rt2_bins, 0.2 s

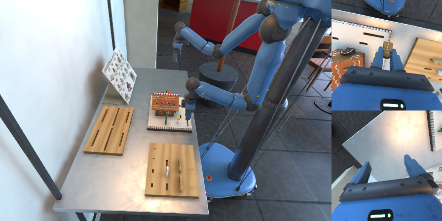R 584 -255 239, 0 0 -100, 0 100 0, 94. L 347 256 136, -2 -6 -100, -31 95 -5, 23. Base. Camera 243 1095 872, 21 -73 -65, -94 -33 7

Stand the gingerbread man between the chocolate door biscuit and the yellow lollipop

0 128 128 128 128 128 128 0 143 96 125 135 123 128 255 128 128 128
